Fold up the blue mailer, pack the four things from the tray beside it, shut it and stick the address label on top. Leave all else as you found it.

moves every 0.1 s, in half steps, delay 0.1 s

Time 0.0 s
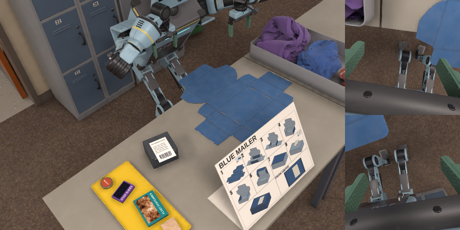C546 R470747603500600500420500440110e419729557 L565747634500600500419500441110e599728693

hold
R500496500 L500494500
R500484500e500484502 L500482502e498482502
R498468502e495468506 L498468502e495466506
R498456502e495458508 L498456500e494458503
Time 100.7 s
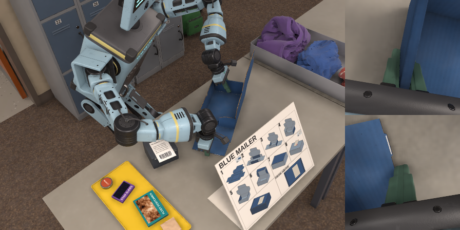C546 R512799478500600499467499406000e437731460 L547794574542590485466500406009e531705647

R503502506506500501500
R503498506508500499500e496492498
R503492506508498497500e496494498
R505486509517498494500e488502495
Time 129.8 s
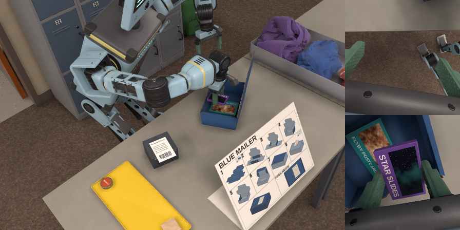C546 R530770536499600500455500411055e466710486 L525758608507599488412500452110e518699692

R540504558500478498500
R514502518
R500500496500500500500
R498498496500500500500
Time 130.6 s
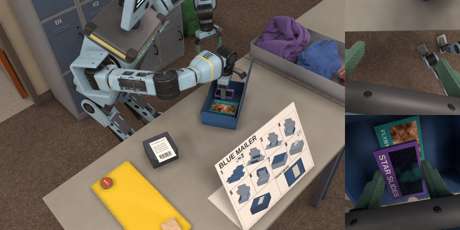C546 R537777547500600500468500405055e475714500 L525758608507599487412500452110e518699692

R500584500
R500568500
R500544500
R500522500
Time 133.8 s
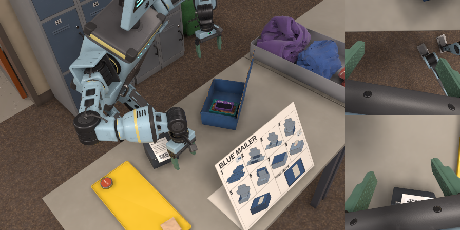C546 R487771447507599491430499428083e407716452 L525758608507599487412500452110e518699692

R443514388496514496504e452508499 Le500500498
R443514390496514496500e460506500
R443514388496514496500e472508501
R445516390496514496500
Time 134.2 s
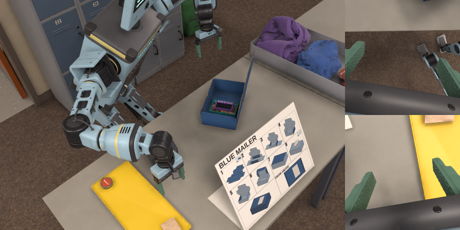C546 R475774422509599488423499436087e396719452 L525758608507599487412500452110e518699692

R448514398498514498500
R468508436498508498500
R490504479498504500505
hold
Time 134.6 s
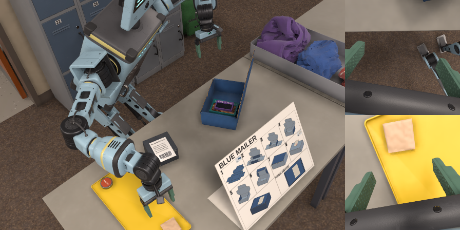C546 R465777404510599487418500442087e393720452 L525758608507599487412500452110e518699692

hold
R502500500500500500497
hold
hold
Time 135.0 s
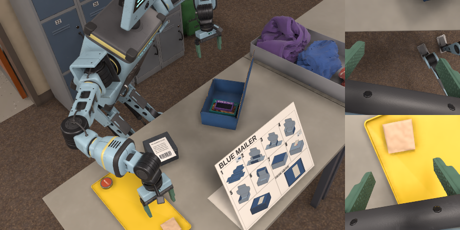C546 R466777404509599486418500443089e394720452 L525758608507599487412500452110e518699692

hold
R512528481500504500488
R524560460500510500482
R524576460500510500500
R519574472498506500500
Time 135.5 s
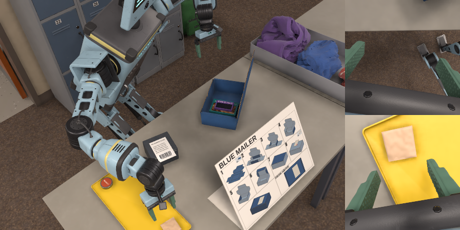C546 R468783400509599486416500446071e400722452 L525758608507599487412500452110e518699692

R510560485498504500500
R503542494
R500520498
R500506500
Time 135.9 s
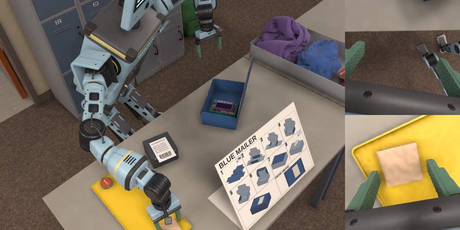C546 R471796396508599486414500449071e407726452 L525758608507599487412500452110e518699692

hold
hold
hold
R500500500500500500489
hold
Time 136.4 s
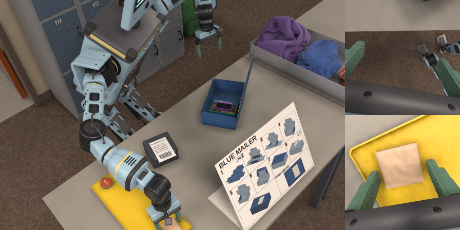C546 R471797396508599485414500448071e407726452 L525758608507599487412500452110e518699692

hold
hold
R500500500500500500489
hold
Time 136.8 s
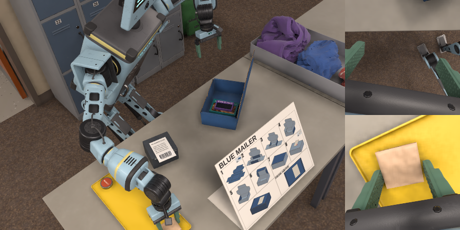C546 R471797396508599485414500448060e407726452 L525758608507599487412500452110e518699692

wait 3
R500500500500500500490
hold
hold
R500446500
R503394506500498500500e484460498
R513386531502496500500e482456500
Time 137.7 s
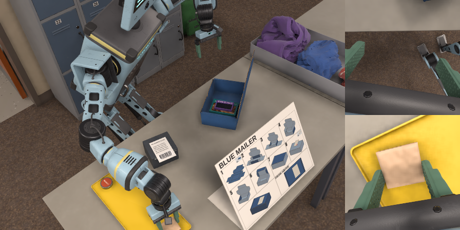C546 R471793396508599485414500448057e406725452 L525758608507599488412500452110e518699692

R526404561502492500500
R539440587500488500500
R549472608500486502500
R552488616502484502500
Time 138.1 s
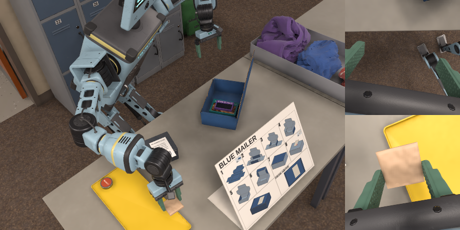C546 R476772408510598486417500444057e402718452 L525758608507599487412500452110e518699692

R552490618502484500500
R554492620502484500500e524488502
R554492618502484500500e536484504
R552490616502484500500e544486505
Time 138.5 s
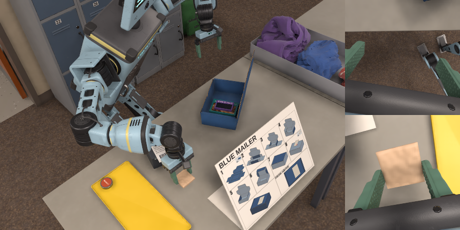C546 R488770434510599487425499434057e404716452 L525758608507599487412500452110e518699692

R550492616502484500500e550488507
R552490618502484500500e557480512
R552492616500484500500
R552490616500484500500
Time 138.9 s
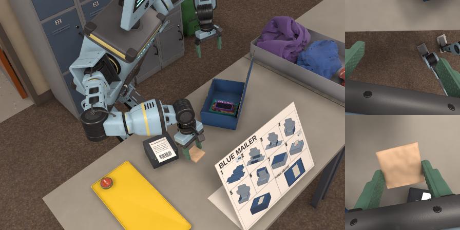C546 R499768460512599489433500426057e415713454 L525758608507599488412500452110e518700692

R552490618502484500500
R551498614502484500500
R552502616500484498500e579484536
R554504616500484498500
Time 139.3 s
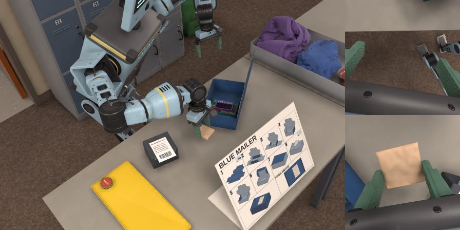C546 R510766486513599491443500418057e432710459 L525758608507599487412500452110e518700692

R554506616500484500500
R553510614500484500500
R553508614500484498500
R552508616500484498500e577496572
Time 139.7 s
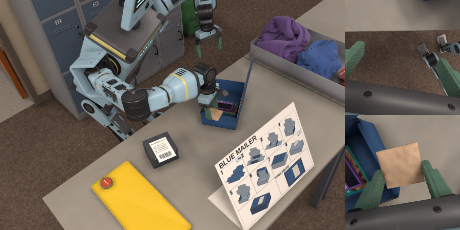C546 R522768512514599492453500412057e451708471 L525758608507599488412500452110e518699692

R552508616500484498500
R554506616500484498500
R549508608500486498500
R529504565500492498500
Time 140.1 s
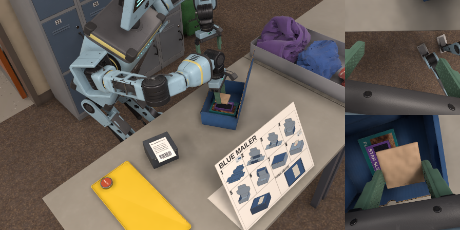C546 R532769535515599494463500407057e468709489 L525758608507599487412500452110e518699692

R508500519
R500498498502500500500
hold
hold
